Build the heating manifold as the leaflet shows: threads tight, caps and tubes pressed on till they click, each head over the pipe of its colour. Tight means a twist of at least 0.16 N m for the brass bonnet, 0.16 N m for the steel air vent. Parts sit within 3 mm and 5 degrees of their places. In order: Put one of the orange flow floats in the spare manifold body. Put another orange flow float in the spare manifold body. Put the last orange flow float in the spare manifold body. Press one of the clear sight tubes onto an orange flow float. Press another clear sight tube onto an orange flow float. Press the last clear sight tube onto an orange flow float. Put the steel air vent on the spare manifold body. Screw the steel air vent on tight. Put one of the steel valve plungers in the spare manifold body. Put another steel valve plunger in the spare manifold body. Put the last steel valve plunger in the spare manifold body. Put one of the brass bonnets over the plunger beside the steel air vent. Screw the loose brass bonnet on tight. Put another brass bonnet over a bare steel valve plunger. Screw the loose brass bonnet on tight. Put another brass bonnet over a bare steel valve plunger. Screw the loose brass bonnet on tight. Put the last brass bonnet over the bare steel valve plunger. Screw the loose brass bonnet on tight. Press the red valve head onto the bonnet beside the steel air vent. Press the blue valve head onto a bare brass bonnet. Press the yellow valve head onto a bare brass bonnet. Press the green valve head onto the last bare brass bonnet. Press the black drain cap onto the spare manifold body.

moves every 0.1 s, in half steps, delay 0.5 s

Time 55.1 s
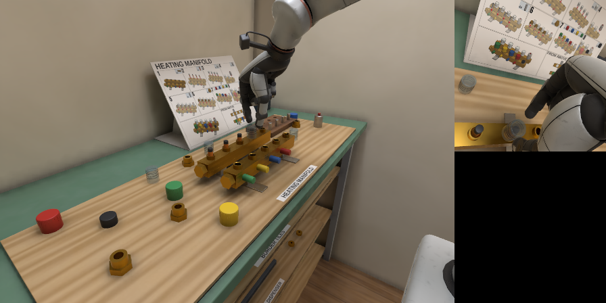C524 R520550423501600500461500592020t521537676i521595678m509562593r486558583l469557576e607464323

R576502557
R574506555m500500503
R556526542m500501503
R540544527
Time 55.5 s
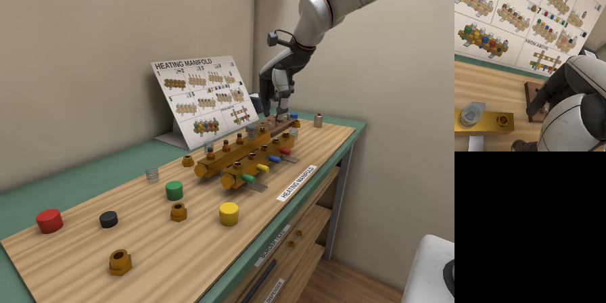C524 R536550435500600499461501592026t521534676i521600678m509562600r486557591l470555583e609464323

R519542512
R506528502
R501514499
hold
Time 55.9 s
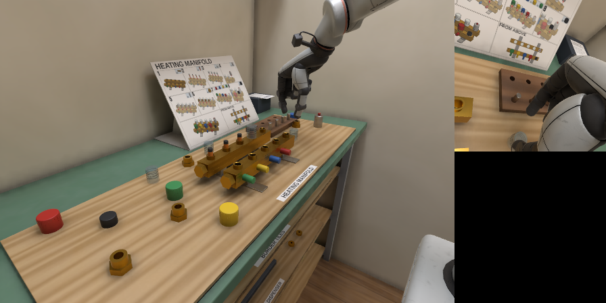C524 R552551448500600499461501592026t521534676i521600678m509561604r486557593l469555584e609464326

hold
hold
R500516500
R499534501
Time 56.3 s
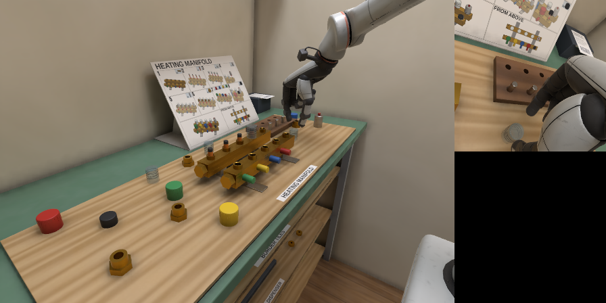C524 R556559450500600499461501592026t521534676i521600678m509562605r486557593l469555584e608465330

R499542501
R500536500
R500524497
R501510499
hold
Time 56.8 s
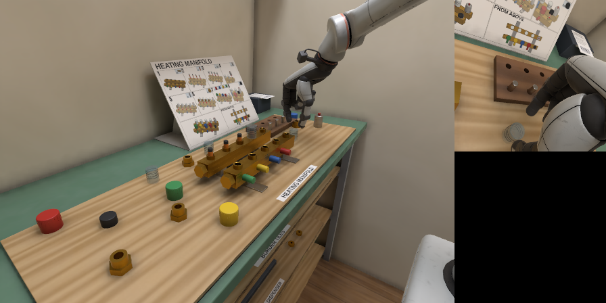C524 R556560450500600500461500592026t521534676i521600678m509562605r486557593l469555584e608465330

hold
hold
hold
Rt500502500i500498500
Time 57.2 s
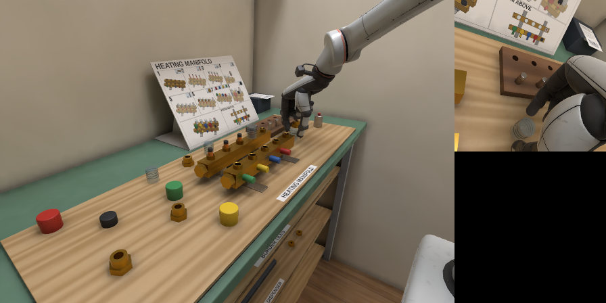C524 R556568450501600499461501592026t521534676i521600678m509562605r486557593l469555584e607465333

Rt500508500i500492500
Rt500511500i500489500
Rt500511500i501488500
Rt500510500i501489500
Rt501504499i501495499m500500499
Rt502512496i502487495m500500496r500500496l501501497
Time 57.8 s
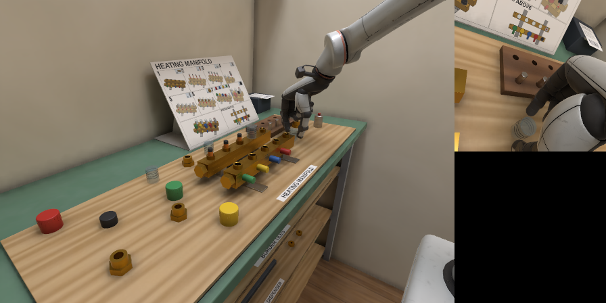C524 R556569450500600500461501592025t521534676i521599678m509562605r486557593l469555584e607465333

Rt502521492i503479491m500499495l501501496
R500496500i503480493m500500495r500500496
R500476497t502523493i503479494m500500495r500500496l501501496
R497454495t503523493m500500496r500500496
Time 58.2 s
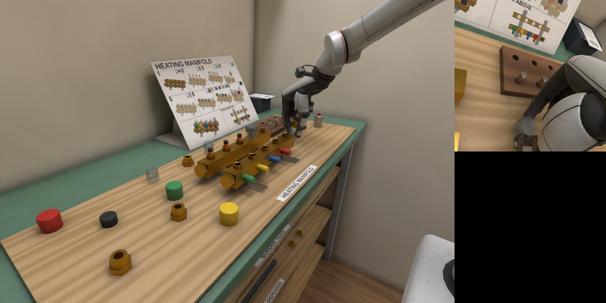C524 R556568450500600500461500592011t521544677i522589679m509562605r486557593l469555584e607465333

R486426485i504479493m500500496r500501496l501501497
R474410475m500500496r500501496l500501497
R455414460
R436430448t504523493m500500496r499501496l500501497
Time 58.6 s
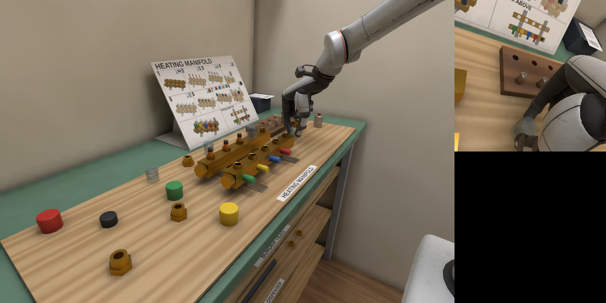C524 R556568450501600499461501592009t520544676i522588677m509562600r486557589l470556581e607465333

R421450435m500500496l500501497
R417470428500498500500
R418490430t505523493i502479493m500501497r500502498l500501498
R417500428
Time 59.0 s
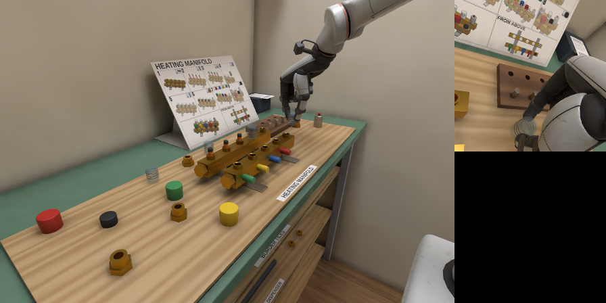C524 R552552447500600500461500592009t520545676i523587678m509562595r486558584l470558576e609464327

R414502428
R415498430
R421498432
R431504439
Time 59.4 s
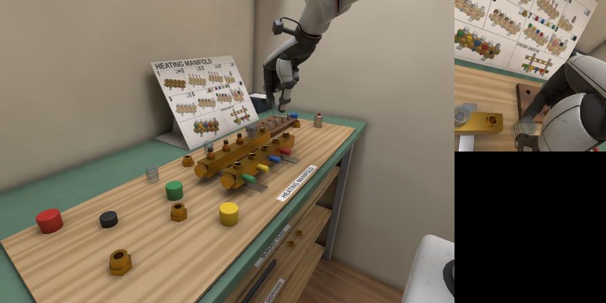C524 R535543433501600501461499592009t520545676i523587678m510562591r486559581l469559573e611464321

R454514459
R482522481
R498518496
hold
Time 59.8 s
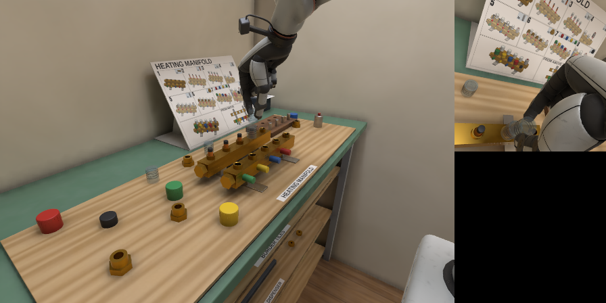C524 R516543417501600501461499592010t521544676i522587678m510563589r486560580l469560572e610464320

hold
hold
hold
hold
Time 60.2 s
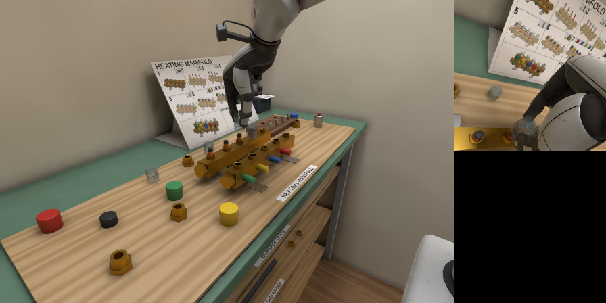C524 R508546410501600501460500592010t521545676i522587678m510563589r486560580l469560572e608464321

R504498501
hold
hold
hold
R501502499
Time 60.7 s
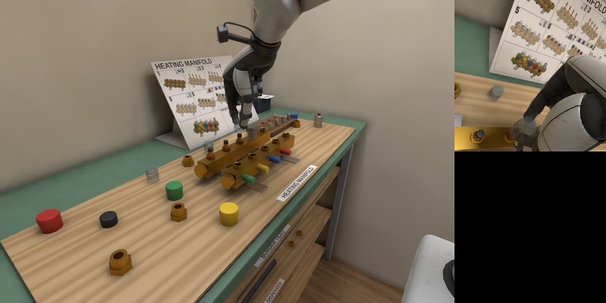C524 R508547410500600500460500592010t521545676i522587678m510563589r486560580l469560572e608464322

R501504499
R501506499
R501506499
R501506499
R503508500
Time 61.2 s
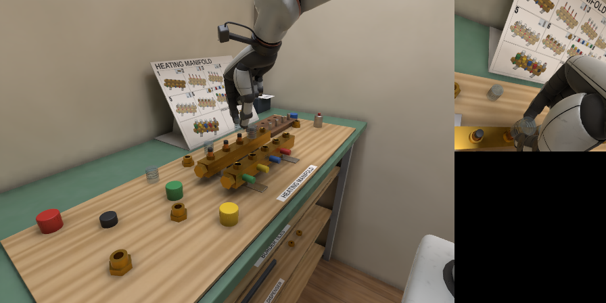C524 R508547410500600500460500592010t521545676i522587678m510563589r486560580l469560572e608464321

R501508501
R501510501
R501510499
R501508499
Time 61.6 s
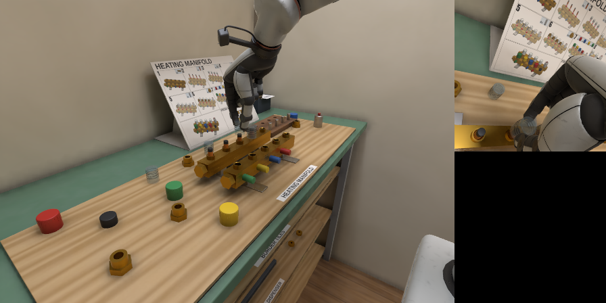C524 R508548410500600500460500592010t521545676i522587678m510563589r486560580l469560572e608464322

R501508499
R503510500
R503510500
R503508500
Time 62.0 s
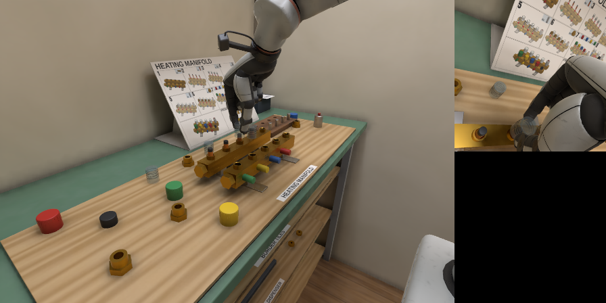C524 R508551410500600500460500592010t521545676i522587678m510563589r486560580l469560572e607464322

R501508499
R501508499
R503508500t505523493m500501500r499501499
R503510500
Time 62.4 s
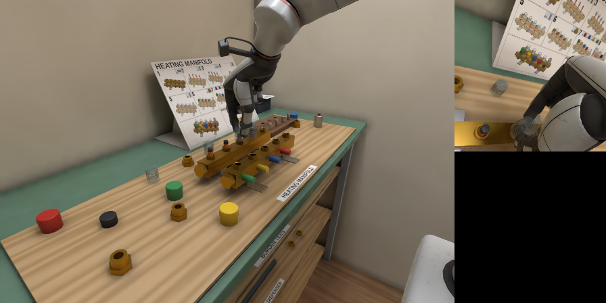C524 R508553410500600500460500592010t521545676i522587678m510563589r486560580l469560572e607464322

R501510499
R501514499
R503514500
R503514500
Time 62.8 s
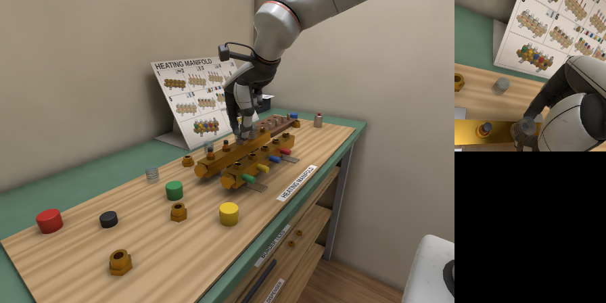C524 R508555410500600500460500592010t521545676i522588678m510563589r486560580l469560572e607464322

hold
R500500500500500500500
hold
hold
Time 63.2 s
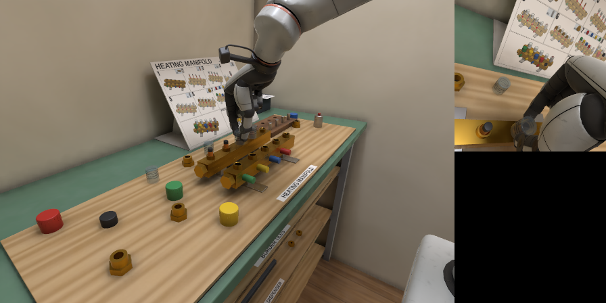C524 R508555410500600501460499592010t522545676i522587678m510564589r485561579l469560572e606464322

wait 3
R503500500499498499500t503516496i502485496
Rt501505499i501496499
R501498501497498500500t500499500i500501500
R500496500t500499500
R500492500t500498500i500501500
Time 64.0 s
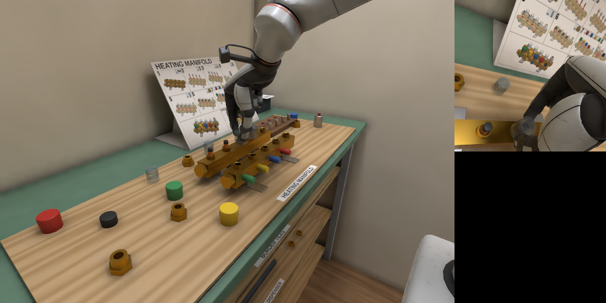C524 R508555410500600501460499592010t522544676i522587678m510564589r485561579l469560572e607464322

R501486499t500498500i500502500
R501472499t500494500i500506500m500500503r500499502l500499502
R496462502500498500500t500498500i500503500m500497505r500498506l501498505
R470460519500490500500t500494500i499507500m500499505r500499505l500499504
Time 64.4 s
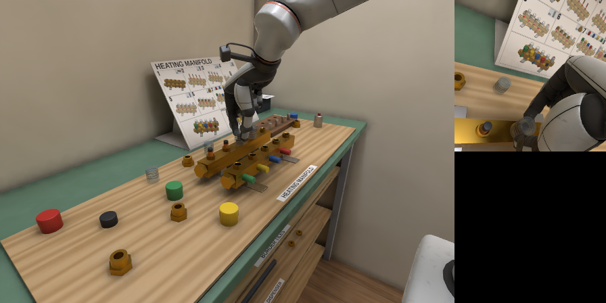C524 R508555410500600499459501591013t522543676i522589678m510564589r485561579l469560572e606464323

R444470536500482500500t500495500m500497507r501496505l500500505
R423492547500474500500m499497506r501497505l501498507
R418514550500470500500i500502500m499500509r500497505l502497505
R429540544501474501500m499501506r500500503l501498504
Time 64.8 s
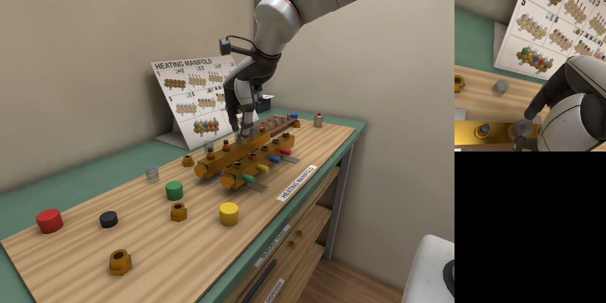C524 R508551410500600499459501591019t521539676i522593678m510564591r486560580l469559573e607464322

R451556531500482503500m500502505r500500503l500500502
R474550517502490504500m500501503l500500502
R492534506r500500502
R500518500r499501502
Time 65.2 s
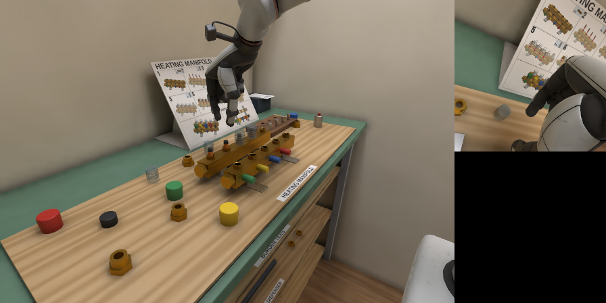C524 R495547418501600499445501583024t521534676i521599678m509560599r486556588l469557581e599465329

hold
hold
Rr500501501
R503500500
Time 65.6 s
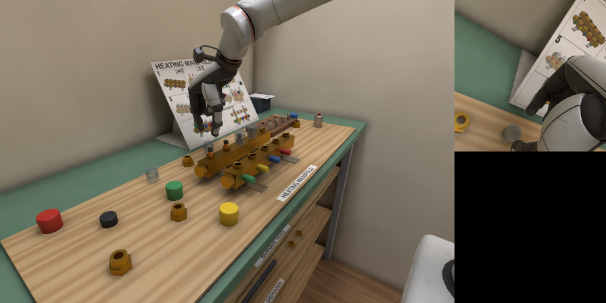C524 R485557424502600499435502576026t521533676i521600678m509562605r486556592l469556584e588470338

R504518498
R506534500
R504542501
R503536500
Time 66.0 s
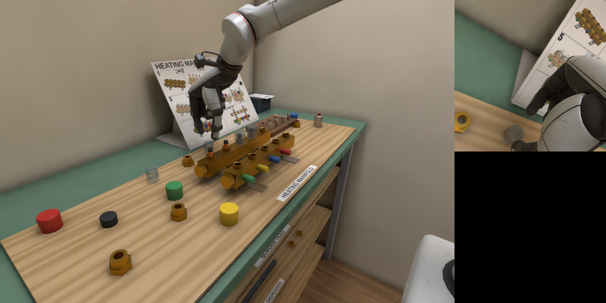C524 R485559424501600500436501576027t521533676i521600678m509562605r486557593l470556584e588470338

R501522499
R501510499
hold
hold
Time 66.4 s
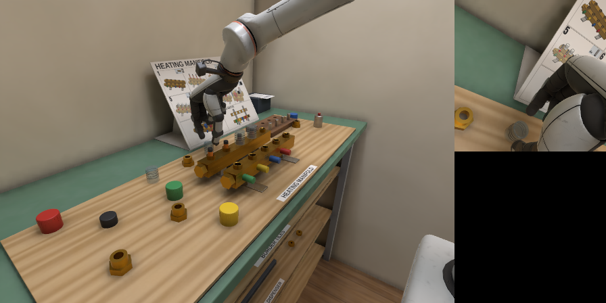C524 R485564424501600500435501576027t521533676i521600678m509562605r486557594l470556584e587470339

hold
Rt500505500i500493500
Rt500511500i500488500
Rt500511500i501487500
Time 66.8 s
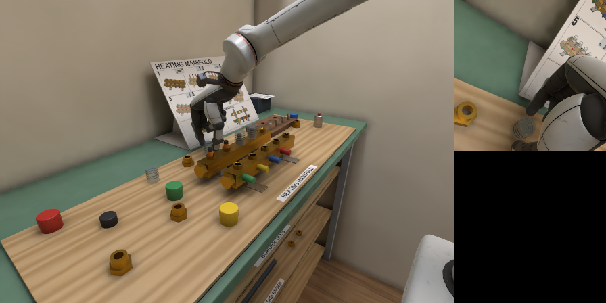C524 R485569424501600500436501576027t521533676i521600678m509562605r486557594l470556584e586471340

Rt500510500
Rt500501500i500498499
Rt501506498i501490497m500500498r500500498l501500499
Rt501515495i502481494m500499495r500500496l501500496
Rt502523493i504476492r500500496
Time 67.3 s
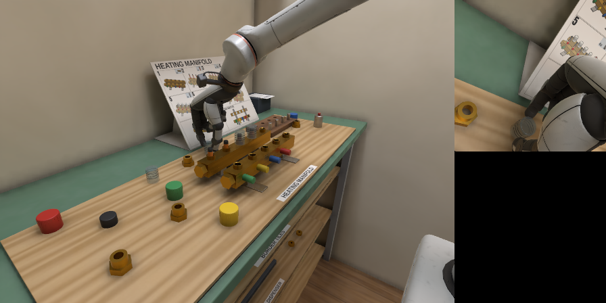C524 R485569424501600500436501576016t521540676i522592679m509562605r486557594l470556584e586471340

R503490500t502523493m500500495r500500496l501501496
R503474500t502524493m500500495r500500496l501501496
R504450496i503478492r500501496
R508424488m500500496r500501496l500501497
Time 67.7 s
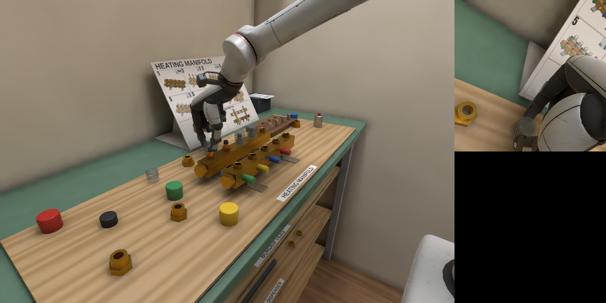C524 R485569424501600500436501576012t522542677i522588678m509562605r486557593l470556584e586471340

R514412475m500500496r500501496l500501497
R522416460
R529434443m500500496r500501496l500501497
R538460427
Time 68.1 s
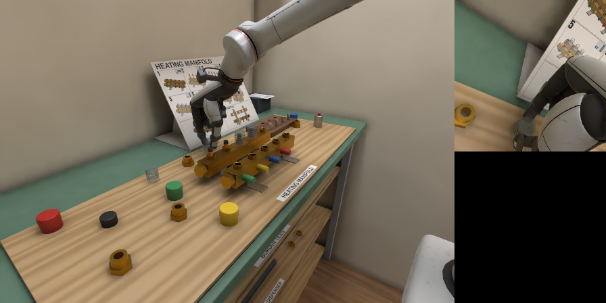C524 R486565424501600500436501577010t522543676i523587678m509562598r486557587l470557578e586471340

R542484422499502499500m500501497r499501497l500501498
R541498427
R531506442m500502498r499502499
R520510462
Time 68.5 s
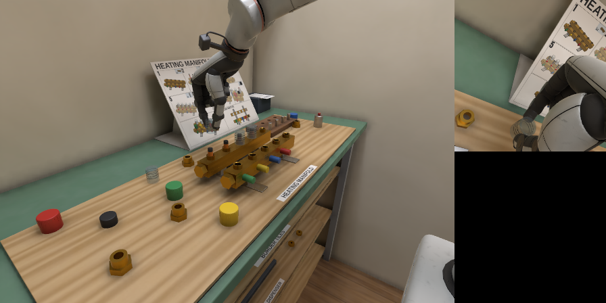C524 R489548417500600501436500576010t522543676i522587678m509562594r486558583l470558575e593467333

R510508482
R505506494
hold
hold
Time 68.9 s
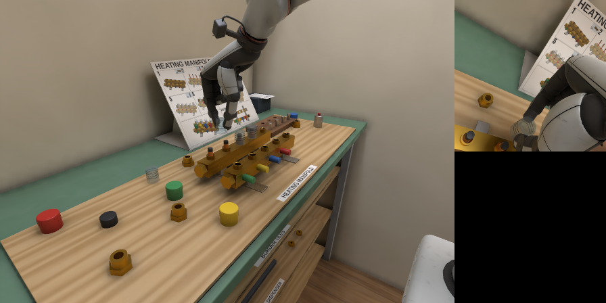C524 R497545401500600501436499577010t522543676i522587678m509563590r486559580l469559573e605464323

hold
R503500503
R504504504
R503506503
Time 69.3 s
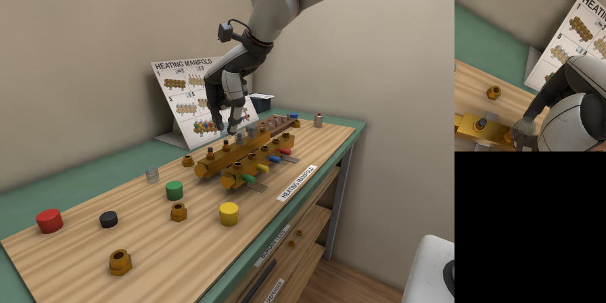C524 R499547398500600500436500577011t522543676i522587678m509564589r486560580l469559573e609464320

R501508501
R500510500
R501510499
R501510499
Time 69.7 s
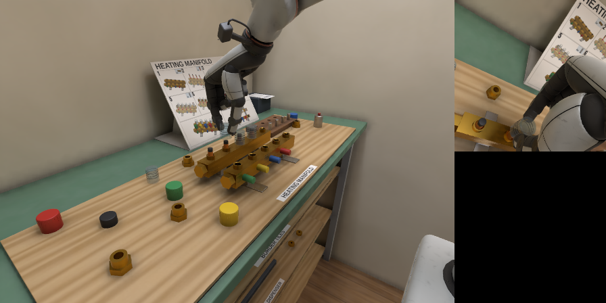C524 R499547398501600500436501577011t522543676i522587678m509564589r486560580l469559573e609464320

R503510500
R503510500
R503508500
R503508500
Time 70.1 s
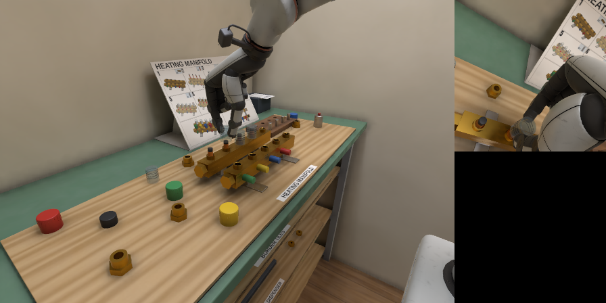C524 R499549399501600500436501577011t522543676i522587678m509564589r486560580l469559573e608464321

R503508500
R503510500
R503508500
R501508499
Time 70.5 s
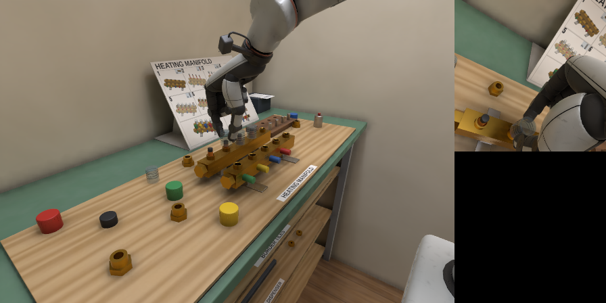C524 R499551398501600500436501577011t522543676i522587678m509564589r486560580l469559573e608464321

R500508500
R501508501
R501508501
R503510500
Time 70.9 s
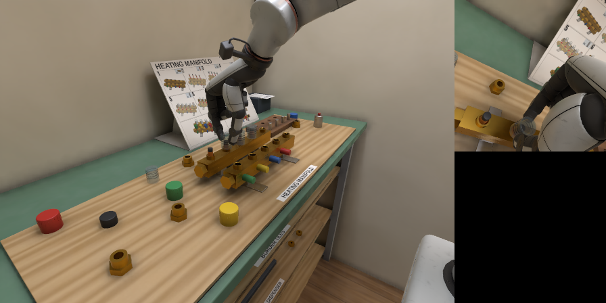C524 R499554398501600500436501577011t522543676i522587678m509564589r486560580l469559573e607464321

R503514500
R503516500
Rt501523493r500501499
R501500501
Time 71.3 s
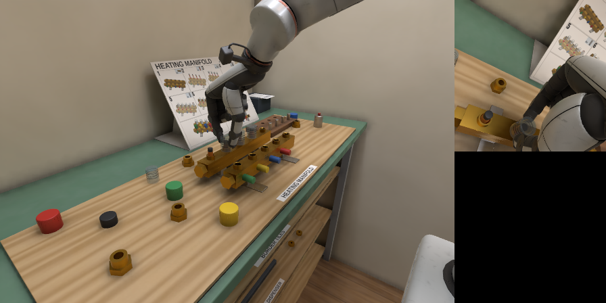C524 R499555399501600500436501577011t522543676i522587678m509564589r486560580l469559573e607464322

hold
hold
hold
hold
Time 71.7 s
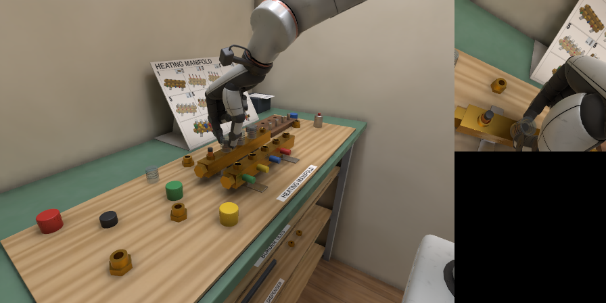C524 R499556398500600500436500577011t522543676i522586678m509564589r486560580l469559573e607464322

hold
R503500500500498500500t500515496i502486496
R503498500501498501500t500504499i501497499
Rt500499500i500501500
R503496500t500498500i500501500
R501492501t500498500i500501500
R501486501t500498500i500502500
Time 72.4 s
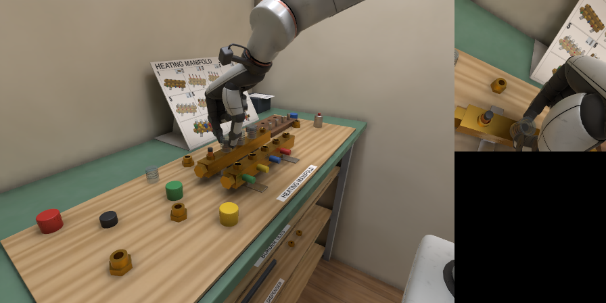C524 R499556398501600500436501577011t522543676i522586678m509564589r486561580l469559572e607464322

R500474500t499494500i499507500m500500503r500499502l500499502
R493462496499498501500t499498500i499503500m500501505r500497504l500500504
R465458488499494501500t499494500i499507500m500498508r500497509l500499505
R435462480500490500500i500505500m500499505l501499504
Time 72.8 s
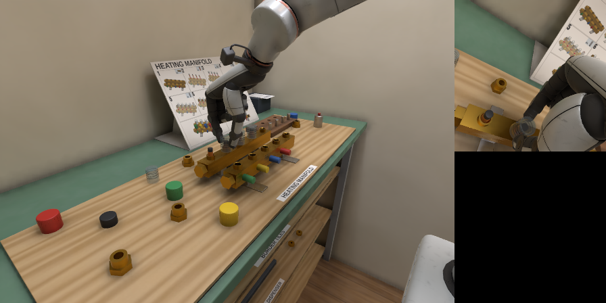C524 R499555398500600500436500576014t522541676i522589678m509564589r486561580l469559572e607464321

R416478471501488499500m499496507l502496505
R410494466500488500500m499499507r500500503l501497505
R409504467499488501500i500501500m499499507r500500503l501499505
R408508469499488501500m500500503r500500503l500500503
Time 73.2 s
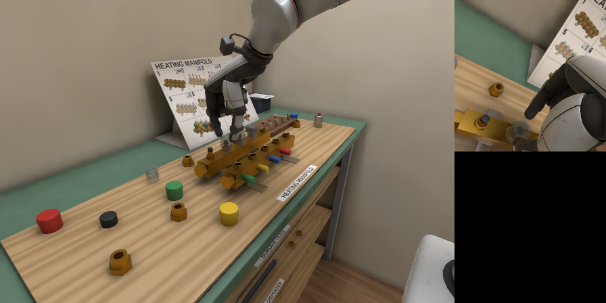C524 R498550398500600500435500576021t522537677i521594678m509564592r486559582l469559574e608464321

R410518468500488503500m500501503r500500503l500500502
R416526471500488503500
R429540477499490504500
R448552483499492504500r500500501
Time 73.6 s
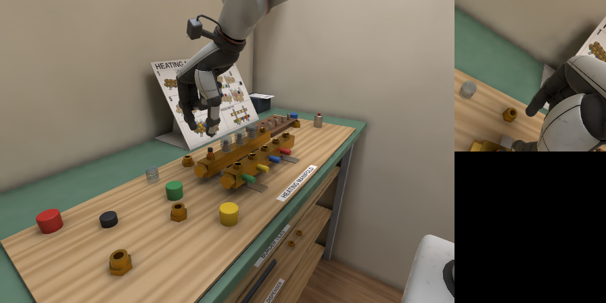C524 R482545393501600500429500571025t521533676i522599678m509561601r486557589l470555581e599465325

R475544492
R493528496
R500512500
hold
